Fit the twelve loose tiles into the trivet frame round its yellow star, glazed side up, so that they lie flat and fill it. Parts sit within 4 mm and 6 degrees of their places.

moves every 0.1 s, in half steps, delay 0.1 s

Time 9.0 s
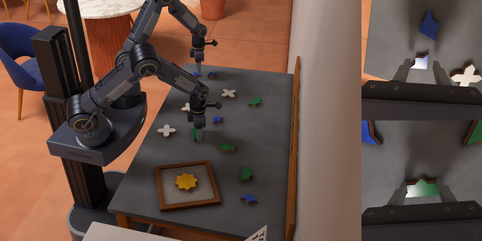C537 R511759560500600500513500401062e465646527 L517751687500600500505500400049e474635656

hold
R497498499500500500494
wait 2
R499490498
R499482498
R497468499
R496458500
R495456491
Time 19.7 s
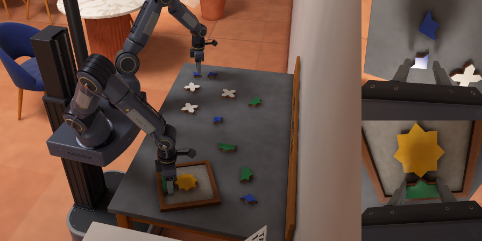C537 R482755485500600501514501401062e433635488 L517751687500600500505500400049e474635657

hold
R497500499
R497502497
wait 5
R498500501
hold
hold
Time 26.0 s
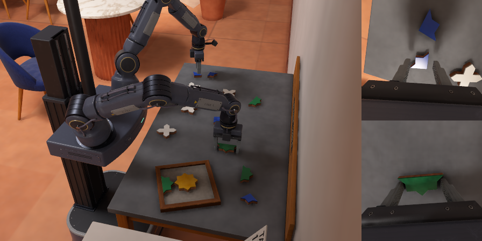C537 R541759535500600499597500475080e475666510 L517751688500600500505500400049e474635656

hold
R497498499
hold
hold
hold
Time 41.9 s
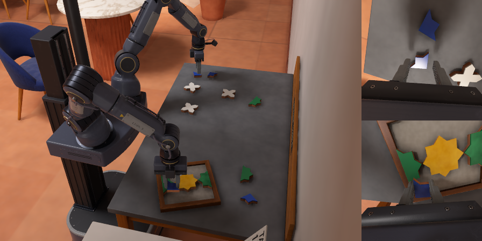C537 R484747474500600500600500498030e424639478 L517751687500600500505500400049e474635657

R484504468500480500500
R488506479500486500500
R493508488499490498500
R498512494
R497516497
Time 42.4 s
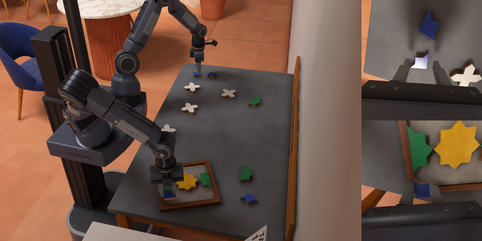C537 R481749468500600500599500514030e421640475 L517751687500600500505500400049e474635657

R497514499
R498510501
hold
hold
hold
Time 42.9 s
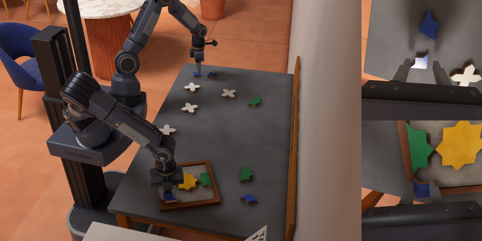C537 R481752468500600500599500513030e423641474 L517751687500600500505500400049e474635656

R499502503
R497504503
R498506505
R499506503
R501504502
R500502500
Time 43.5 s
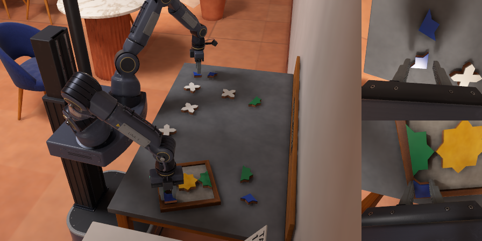C537 R481754468500600500599500513030e423642474 L517751687500600500505500400049e474635656

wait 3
R498500501
hold
R498502501
R498504501
hold
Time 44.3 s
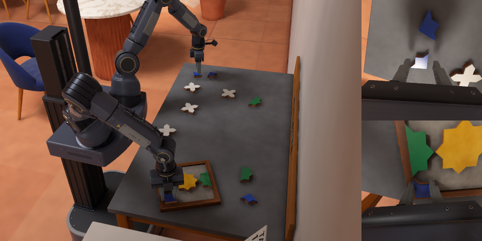C537 R481755469500600500599500513030e424642474 L517751687500600500505500400049e474635656

R498504501
hold
hold
hold
R498502501
R498500501
hold
hold
hold
R499502503
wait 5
R498502501
hold
hold
hold
hold
R498498501
hold
hold
hold
R497500499500500500515
R499500498500500500511
hold
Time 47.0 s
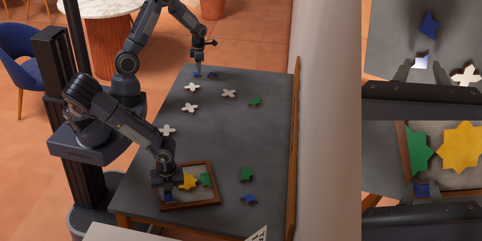C537 R481755469500600500599500513030e424642474 L517751687500600500505500400049e474635656

hold
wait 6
R496500501
hold
hold
hold
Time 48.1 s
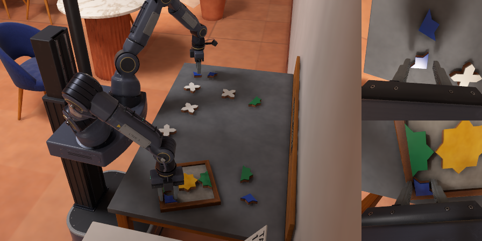C537 R481755469500600500599500513041e424642474 L517751687500600500505500400049e474635656

R498494501
R496484501
R498470501
R497460499500500500519
R493470494500506500500
R487484488500514500500
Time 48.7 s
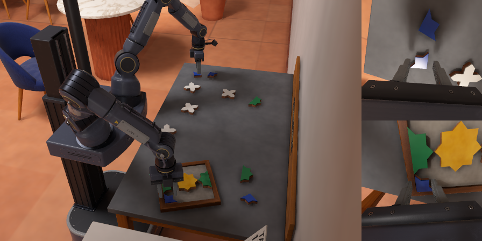C537 R481749469500600500599500513041e421640475 L517751687500600500505500400049e474635656

R475486479500524500500
R465480468500530500500
R455476459500534500500
R451474454500536500500
R447472451500538500500
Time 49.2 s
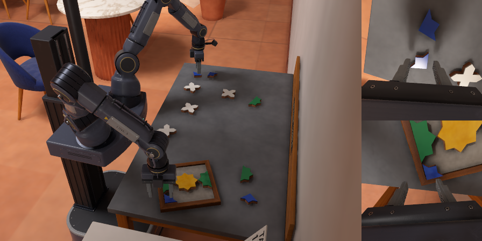C537 R474744462500600500600500491060e415636478 L517751687500600500505500400049e474635656

R447470451500536500500
R446470452500536500500
R446472452500536500500
R447472451500538500500
R451472454501536502500
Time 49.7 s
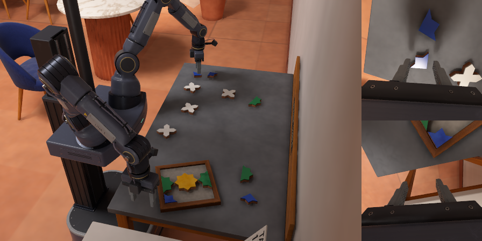C537 R459736448500600500589500455060e405631483 L517751687500600500505500400049e474635656

R455474459501534502500
R461478464500534500500
R470484473500528500500
R481488484500518500500
R491494493500508500500
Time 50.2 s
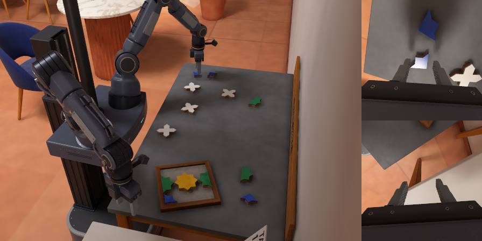C537 R450731439500600500574500433060e402630484 L517751687500600500505500400049e474635656

hold
hold
R498500501
L498500501
L498508501
L497518499
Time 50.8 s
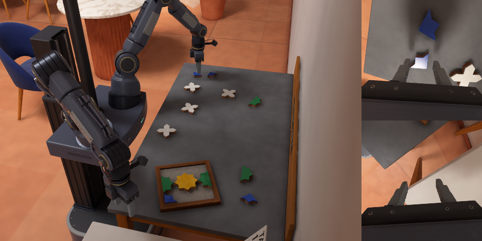C537 R449730438500600500571500430060e402630485 L517751687500600500505500400049e474635656

L497524499
L498526501499498498500
L498522501
L498518501
L498512501
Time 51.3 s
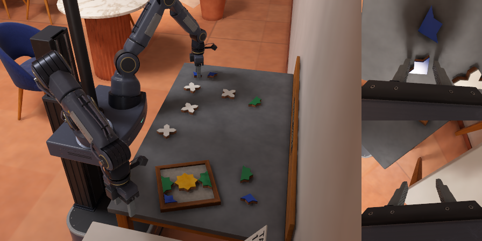C537 R449730438500600500571500430060e402630485 L517758687500600500506500400049e477638658

L498506501
hold
hold
L498500501500500500471
hold
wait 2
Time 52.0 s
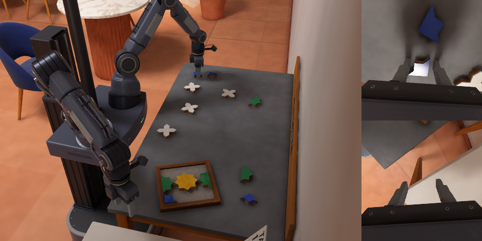C537 R449730438500600500571500430060e402630485 L517759687500600500506500400042e478639658

hold
hold
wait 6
L498492501
L496484501
L498470501
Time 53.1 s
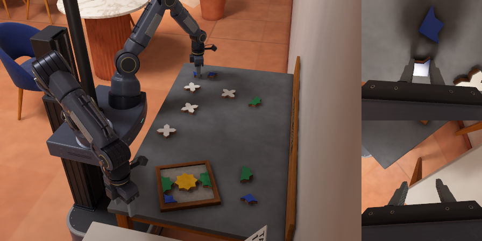C537 R449730438500600500571500430060e402630485 L517758687500600500506500400030e478638658

L498464501
L498470494500502500500
L495480487500504500500
L493488475501508502500
L491490465500510500500
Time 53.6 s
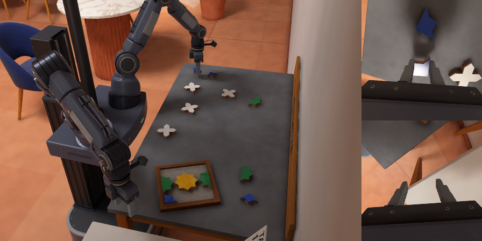C537 R449730438500600500571500430060e402630485 L516751685500600500503500400030e473634656

L489490449500514500500
L484490435498518501500
L481490422498522501500
L478490408500524500500
L475490400500524500500
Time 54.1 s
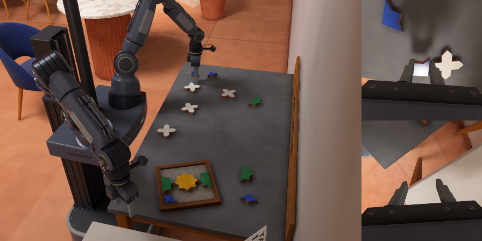C537 R449730438500600500571500430060e402630485 L512749666500600500486500401030e466628651

L474490392500524500500
L475492390498524501500
L476492391498522501500
L476492391498524501500
L476494391500524500500
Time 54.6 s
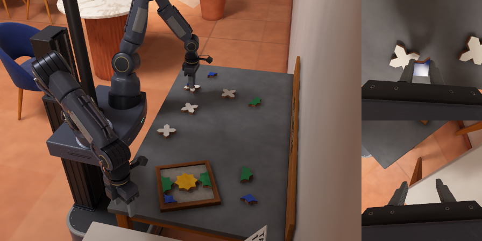C537 R449730438500600500571500430060e402630485 L507747640500600500467500406030e462625647

L474496392500524500500
L472498393498524501500
L472496393498524501500
L474496390498524501500
L472496393498522501500
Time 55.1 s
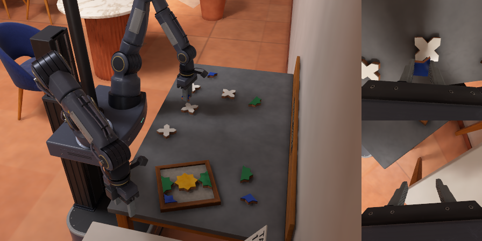C537 R449730438500600500571500430060e402630485 L500746611500600500447500415030e463624638

L474498390498522501500
L474498390499524498500
L474498390499524498500
L474496392498524501500
L474498390498524501500
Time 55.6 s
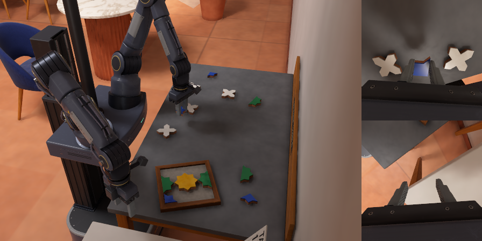C537 R449730438500600500571500430060e402630485 L494745582500600501430501429030e467624623

L474500390498524501500
L474500390498524501500
L473500395498524501500
L472500393500524500500
L475502394499524498500
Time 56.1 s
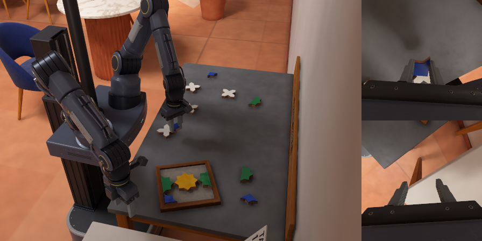C537 R449730438500600500571500430060e402630485 L486746549500600501414500448030e471630600

L478502395497522499500
L477502393498522501500
L477502395498524501500
L480502401498524501500
L480500407500524500500
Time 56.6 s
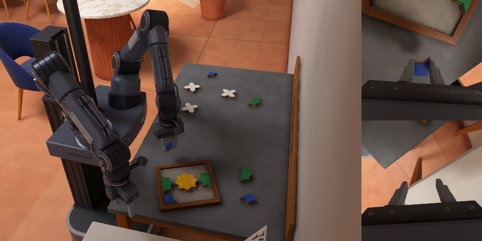C537 R449730438500600500571500430060e402630485 L481747523499600500406500466030e471638585

L482502417499522498500
L482502430497520499500
L487502447498516501500
L489504459500512500500
L494504472499508498500
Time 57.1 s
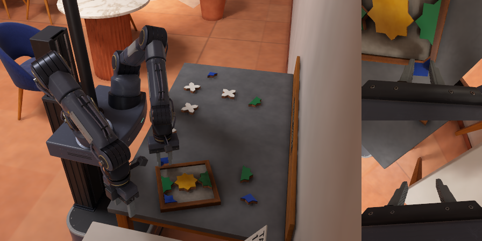C537 R449730438500600500571500430060e402630485 L477747504499600500401499483030e470648571

L496504484497506499500
L498510494
L498516501
L499514503
L499508503
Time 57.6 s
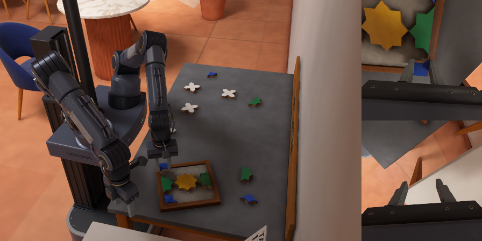C537 R449730438500600500571500430060e402630485 L476751500500600500401500487030e469652568

hold
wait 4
L500498504
hold
hold
hold
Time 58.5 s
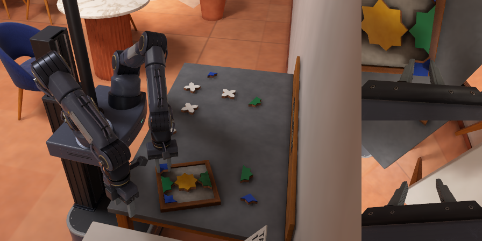C537 R449730438500600500571500430060e402630485 L476751501500600500401500487030e469652568

L501502502
L501504504
L501506504
L501506502
L501506502
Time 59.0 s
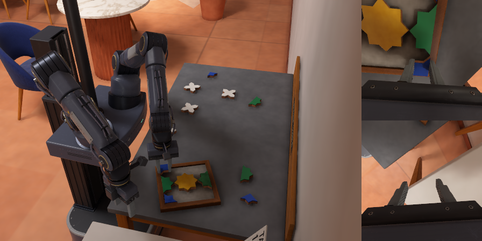C537 R449730438500600500571500430060e402630485 L477753501500600500401500487030e470652567

hold
L499500503
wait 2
L497500503
hold
L499500503
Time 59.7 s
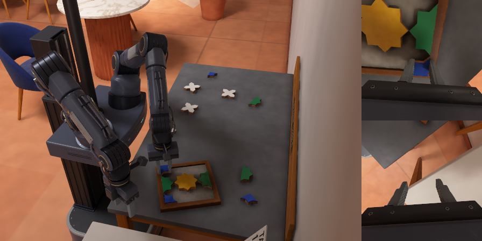C537 R449730438500600500571500430060e402630485 L476754501500600500401500487030e470653567

L499502503
hold
L500502504
hold
hold
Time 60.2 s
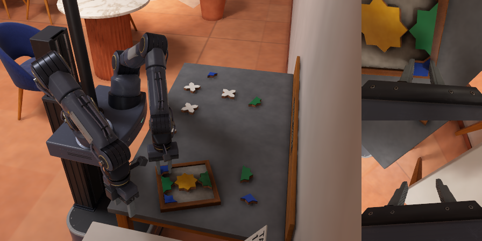C537 R449730438500600500571500430060e402630485 L477754501500600500401500487030e470653567

hold
L498498501
hold
hold
hold
hold
L501498502
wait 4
L499498503500500500514
L499498503500500500511
hold
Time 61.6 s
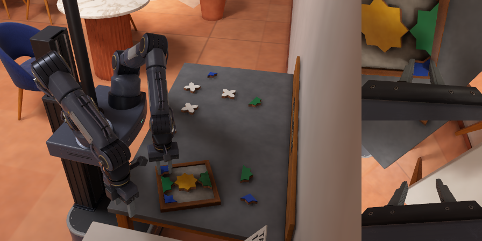C537 R449730438500600500571500430060e402630485 L477754501500600500401500487034e470653567

hold
hold
hold
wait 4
L499490503
L499480503
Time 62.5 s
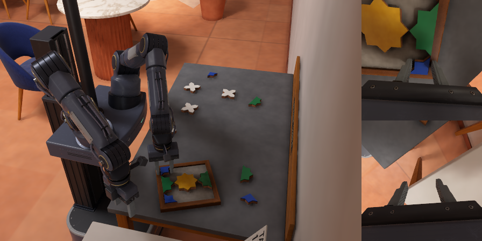C537 R449730438500600501571500430060e402630485 L477754501500600500401500487041e470653567

L499466503
L499460503500500500507
L500468506500498500500
L503482514
L508488527500494500500
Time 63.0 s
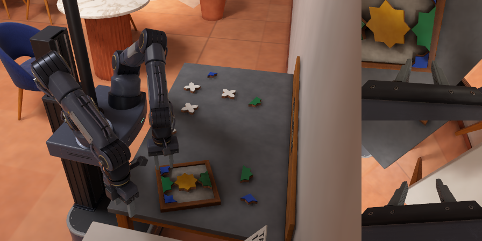C537 R449730438500600501571500430060e402630485 L477747502500600500401500486048e469649570

L512490538500492500500
L516490554500490500500
L519492568500488500500
L525492583500484500500
L528492592500484500500
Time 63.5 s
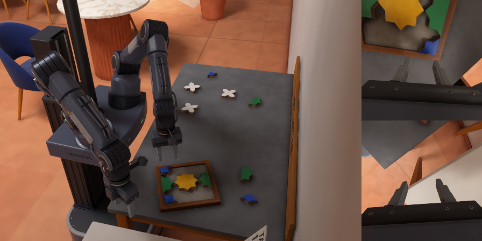C537 R449730438500600501571500430060e402630485 L481745515500600500403500477048e471641581

L532492601502484499500
L533492605502484499500
L534492611500484500500
L534494611500484500500
L534496613500482500500
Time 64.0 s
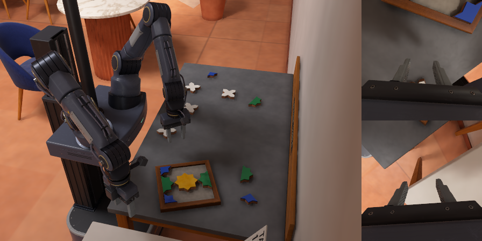C537 R449730438500600501571500430060e402630485 L489743539500600500407500464048e473633596

L535498609500482500500
L536498613502484499500
L535498611503484501500
L536500613501484502500
L535500609500484500500
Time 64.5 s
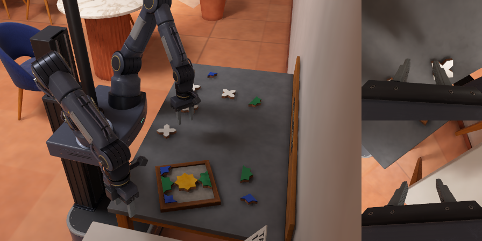C537 R449730438500600501571500430060e402630485 L499743568500600500413500450048e473628616

L533498609502484499500
L534496611502482499500
L535498611500482500500
L535500609500484500500
L535502611500484500500
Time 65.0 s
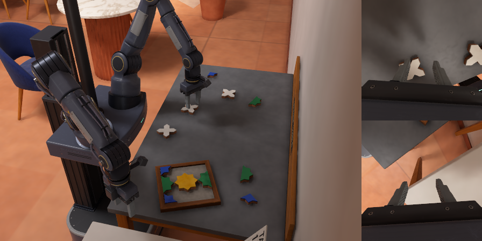C537 R449730438500600501571500430060e402630485 L509742600499600500423499436048e469626636

L538502612502482499500
L537502608502484499500
L534502611502484499500
L533502609499484498500
L535504609500484500500
